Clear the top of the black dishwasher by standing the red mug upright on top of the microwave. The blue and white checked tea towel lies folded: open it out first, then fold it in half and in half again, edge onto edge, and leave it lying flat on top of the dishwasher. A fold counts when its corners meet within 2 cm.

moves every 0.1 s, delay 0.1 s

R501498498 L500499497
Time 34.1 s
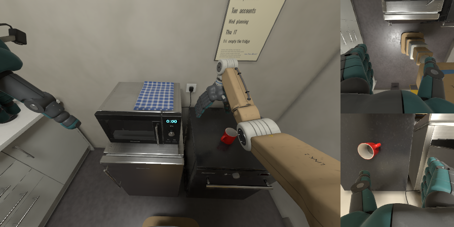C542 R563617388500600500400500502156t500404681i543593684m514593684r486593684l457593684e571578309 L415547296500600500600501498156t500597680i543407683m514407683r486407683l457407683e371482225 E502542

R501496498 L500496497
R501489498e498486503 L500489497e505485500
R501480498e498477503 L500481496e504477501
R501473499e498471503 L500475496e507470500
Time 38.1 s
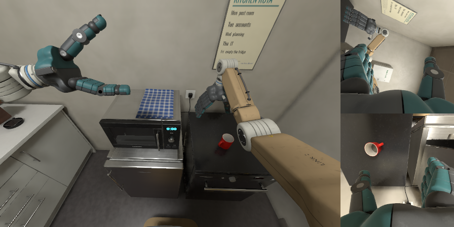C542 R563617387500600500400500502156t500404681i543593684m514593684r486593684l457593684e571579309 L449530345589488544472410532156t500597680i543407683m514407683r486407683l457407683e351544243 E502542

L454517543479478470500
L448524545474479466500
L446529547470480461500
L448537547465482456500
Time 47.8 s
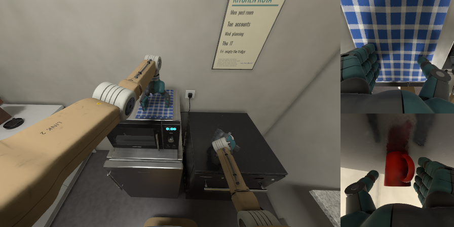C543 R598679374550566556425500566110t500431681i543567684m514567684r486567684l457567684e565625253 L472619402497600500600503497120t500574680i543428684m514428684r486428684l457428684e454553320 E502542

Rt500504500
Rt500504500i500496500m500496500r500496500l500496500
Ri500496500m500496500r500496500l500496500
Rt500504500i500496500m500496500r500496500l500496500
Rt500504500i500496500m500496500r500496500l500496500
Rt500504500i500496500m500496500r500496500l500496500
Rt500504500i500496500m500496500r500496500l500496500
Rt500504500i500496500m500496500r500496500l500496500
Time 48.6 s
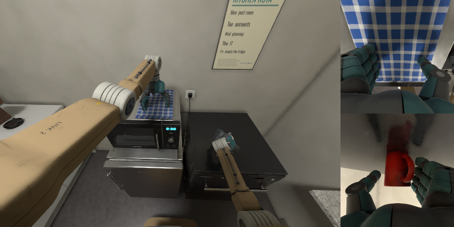C543 R598679374550566556425500566094t500438681i543558684m514558684r486558684l457558684e565625253 L472619402497600500600503497120t500574680i543428684m514428684r486428684l457428684e454553320 E502542

Rt500504500i500496500m500496500r500496500l500496500
Rt500504500i500496500m500496500r500496500l500496500
Rt500504500i500496500m500496500r500496500l500496500
Rt500504500i500495500m500495500r500495500l500495500
Rt500504500i500495500m500495500r500495500l500495500
Rt500505500i500495500m500495500r500495500l500495500
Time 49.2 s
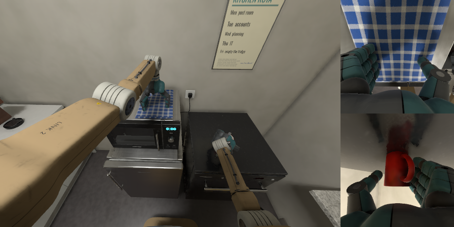C543 R598679374550566556425500566083t500443681i543551684m514551684r486551684l457551684e565625253 L473619402497600500600503497120t500574680i543428684m514428684r486428684l457428684e454553320 E502542

Ri500495500m500495500r500495500l500495500
R499498499t500505500i500495500m500495500r500500499l500495500
Rt500505500i500495500m500495500l500495500
Rt500500499i500495500m500495500l500495500 Lt500501501
Rt500499500i500495500m500495500r500503500l500495500
Ri500495500m500495500l500495500
Ri500495500m500495500l500495500
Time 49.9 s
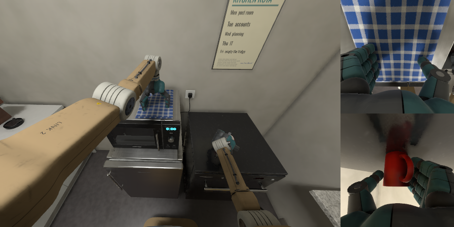C543 R598679374550566556425500566074t500446680i543546684m514546684r486546684l457546684e565625253 L473619402497600500600503497121t500575681i543428684m514428684r486428684l457428684e454553320 E502542

Ri500494500m500494500l500494500
hold
Lt500500499
Rt500500499i500494500m500494500l500494500 Lt500499499
hold
hold
Rt500501500i500494499m500494499l500494499
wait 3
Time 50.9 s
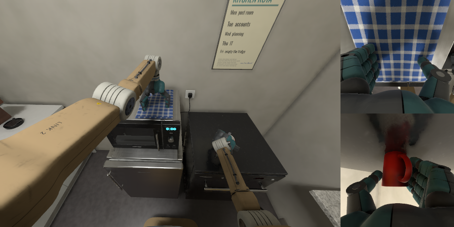C543 R598679374550566556425500566073t500443680i543542684m514542684r486542684l457542684e565625253 L473619402497600500600503497121t500575680i543428684m514428684r486428684l457428684e454553320 E502542

Rt500501501
hold
Rt500505500i500498499m500498499r500498499l500498499
Rt500515499i500494499m500494499r500494499l500494499
Rt500524497i500491499m500491499r500491499l500491499
Rt500525496i500490498m500490498r500490498l500490498
Rt500525496i500489498m500489498r500489498l500489498
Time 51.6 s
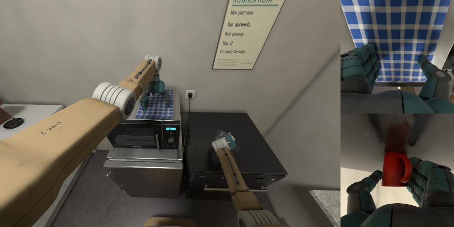C543 R598680374550566556425500566071t500444680i543541683m514541683r486541683l457541683e565625253 L473619402497600500600503497121t500575680i543428684m514428684r486428684l457428684e454553320 E502542

Rt500524497 Lt500499501
hold
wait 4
R498497500
hold
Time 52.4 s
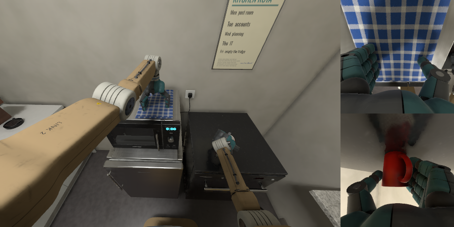C543 R598680374550566556425500566070t500445680i543541684m514541684r486541684l457541683e565625253 L472619402497600500600503497120t500574681i543428684m514428684r486428684l457428684e454553320 E502542

hold
hold
R499477500500495500500
R499456501500491500500 L496500493
R499446503501489500500 L489500493
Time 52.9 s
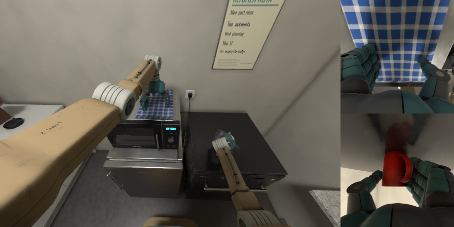C543 R598677374548566557423500564070t500445680i543541684m514541684r486541684l457541684e566625252 L473619402498600500600502497120t500574681i543428684m514428684r486428684l457428684e454553320 E502542

R498448503500489500500 L482500494t500499500
R495447506500488500500 L477500495
R492446508500486500500 L476500496
R489448509500484500500 L476500496
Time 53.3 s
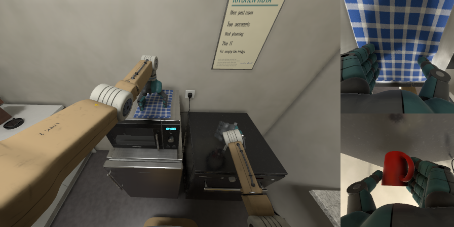C542 R596655376538566565414500551069t500446680i543541683m514541683r486541683l457541683e573624250 L467619403498600500600502497121t500575681i543428684m514428684r486428684l457428684e451555320 E502542

R485450511501483500500 L478500495
R482452512501483500500 L478499495t500498500
R479454513500482500500 L477499496
R478456514500482500500 L477500497
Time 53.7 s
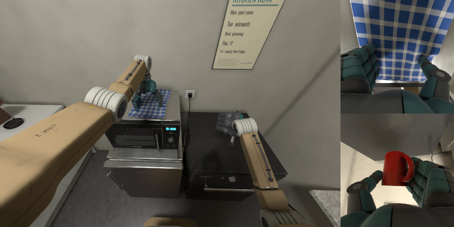C543 R591636380521566572404500528069t500446680i543541683m514541683r486541683l457541683e583620254 L459619403498600500600502497121t500575680i543428684m514428684r486428684l457428684e446557320 E502542

R478458513500482500500 L478500496
R477457513501482500500 L478499496t500498500
R476457514501482500500 L478499496
R474459515500482500500 L478499496i500501500
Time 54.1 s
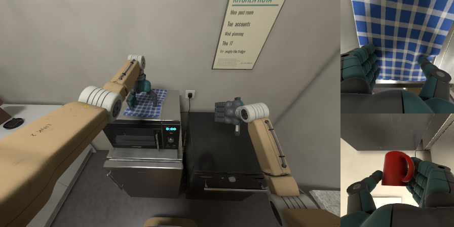C543 R581618386502566575400500502069t500446680i543541683m514541683r486541683l457541683e592613263 L450619404498600500600502497121t500575680i543428684m514428684r486428684l457428684e441556321 E502542

R471462515500481501500 L478499495
R467466516500482501500 L478499495
R463472517500484500500 L479499495
R459478517501485500500 L478499494
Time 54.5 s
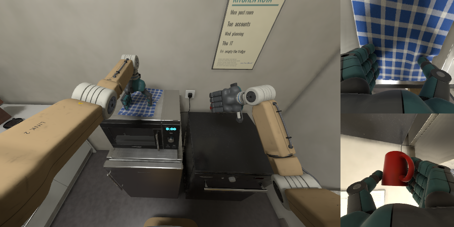C543 R569604393482566573403500476069t500446680i543541683m514541683r486541683l457541683e595604276 L442619405498600500600502497121t500575680i543428684m514428684r486428684l457428684e438553321 E502542

R459485516501487501500 L479497492
R458490515501489501500 L485489489t500498501
R458494515500490500500 L491480486501499501500t500495501i500503500m500503500r500503500l500503500
R459496514500491500500 L493477484502495500500t500491500i500508500m500508500r500508500l500508500
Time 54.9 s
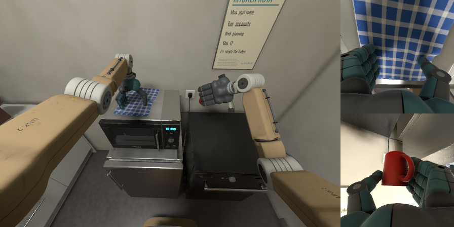C543 R552598401467566568410500457069t500446680i543541683m514541683r486541683l457541683e586600287 L434617406498600499600502497120t500574680i543428684m514428684r486428684l457428684e434551321 E502542

R459497513501491500500 L490481483502490499500t500488500i500512500m500512500r500512500l500512500
R459498513501492500500 L486487485502486499500t500488500i500512500m500512500r500512500l500512500
R459499514501492500500 L485492487502484499500t500488500i500512500m500512500r500512500l500512500
R460499514500492500500 L485495489501483498500t500488500i500512500m500512500r500512500l500512500
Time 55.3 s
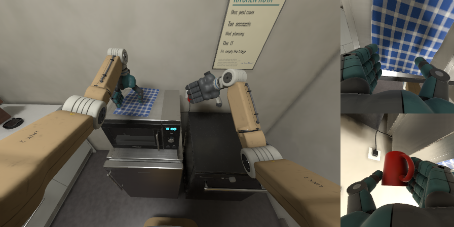C543 R534598407459566563416500445069t500446680i543541683m514541683r486541683l457541683e574597294 L430610401497600503599502511100t500564680i543439684m514439684r486439684l457439684e427564317 E502542

R460499514500492501500 L485496490502483498500t500488500i500512500m500512500r500512500l500512500
R460498514501492501500 L485496490502483498500t500495500i500502500m500502500r500502500l500502500
R460499514501492500500 L485496489502483499500t500486498i500505499m500505499r500505499l500505499
R461498514500492500500 L485495490502484499500t500497500i500503500m500503500r500503500l500503500
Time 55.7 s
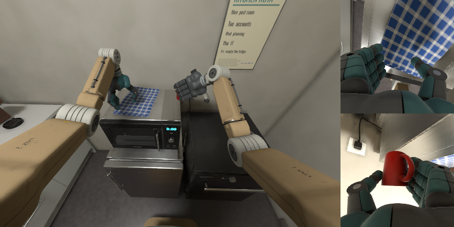C543 R516599414451566557424500435069t500446680i543541683m514541683r486541683l457541683e563590301 L424609397499600506594499535076t500553680i543451684m514451684r486451684l457451684e420570313 E502542

R461498513500492500500 L486495490502484499500t500494500i500504500m500504500r500504500l500504500
R462498513501492501500 L486495490502483499500t500501500i500501500m500501500r500501500l500501500
R465499512501493501500 L487496490502483499500t500501500
R479498506500496500500 L486496490502484499500
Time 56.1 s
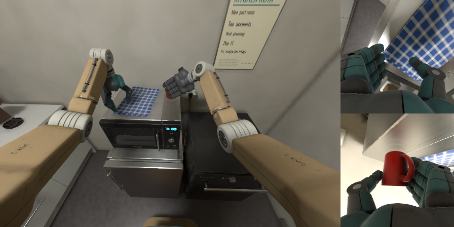C543 R498599421444566550433500426069t500446680i543541683m514541683r486541683l457541683e553579308 L418608394498600509582496558068t500548680i543454683m514454683r486454683l457454683e415574310 E502542

L487495490502485499500
L493496492502490499500
R504497496501500501500
hold
